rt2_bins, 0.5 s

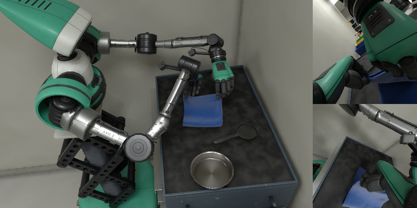R 464 -50 120, -12 -11 -99, 27 95 -14, 0, tips 15 37 126, 22 49 125, 4 51 126, -13 47 121, -28 49 109. L 593 -86 120, 0 -27 -96, -2 96 -27, 0, tips 15 -34 125, 21 -50 126, 4 -49 125, -12 -47 121, -27 -49 110. Camera 398 -898 889, -6 72 -69, 99 -4 -13

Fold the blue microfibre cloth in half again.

0 129 135 122 128 128 128 255 128 128 128 128 128 128 128 128 128 128 128 128 128 128 128 129 135 122 128 128 128 255 128 128 128 128 128 128 128 128 128 128 128 128 128 128 128
